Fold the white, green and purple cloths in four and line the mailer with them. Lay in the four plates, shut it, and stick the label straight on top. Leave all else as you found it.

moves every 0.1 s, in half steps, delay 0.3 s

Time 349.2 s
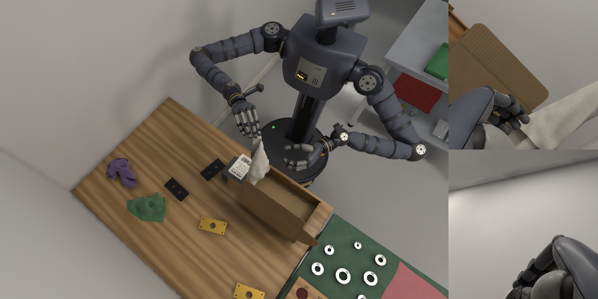C564 R515716370533530411508405471000t513542625i518550625m504548626r487547621l473549610e458749484 L547764373402509516516500599040t515481624i521426626m504426625r488426622l472423609e675779384

R500500500499502504500
R502500501499506507500
R500500503498510514500
R500498503499512523500
R502498504499514526500
R502500504501514524500
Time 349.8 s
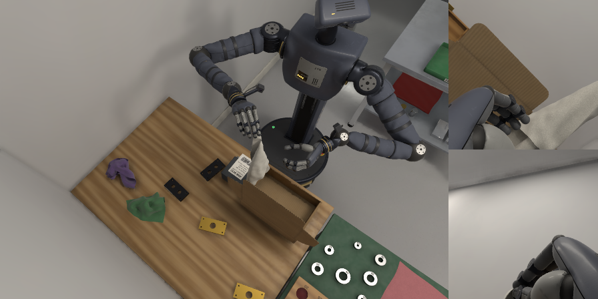C564 R515716370530531410510405471000t513542625i518550625m504548626r487547621l473549610e458747485 L547764373402509516516500599040t515481624i521426626m504426625r488426622l472423609e675779384

R503502503501514524500
R502500501502514525500
R500500503505514525500
R500500503506514524500e508432512
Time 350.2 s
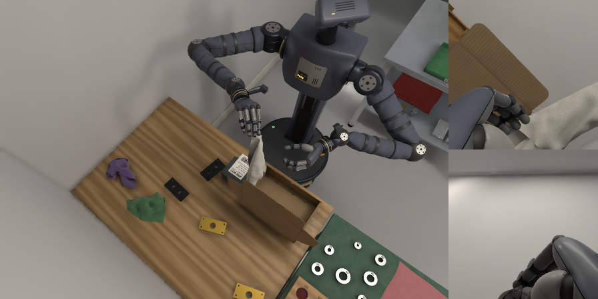C564 R515716370514535407524408469000t513542624i518550625m504548626r487547621l473549610e457737487 L547764373402509516516500599040t515481624i521426626m504426625r488426622l472423609e675779384

R500500503508514522500
R503498503509514521500
R502500501512514520500
R502500501512514520500
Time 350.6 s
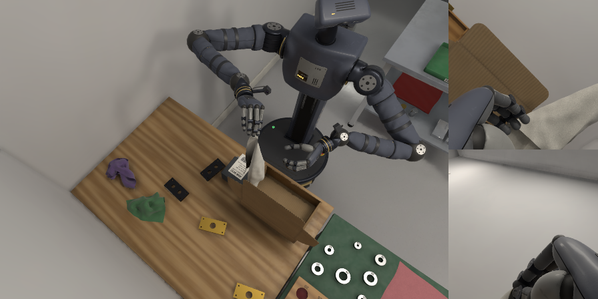C564 R514716371498539408537415463000t513542624i518550625m504548626r487547621l473549610e459724488 L547764373402509516516500599040t515481624i521426626m504426625r488426622l472423609e675779384

R502500501513514522500
R503500500514514520500
R502498501514514520500
R502500501516514521500
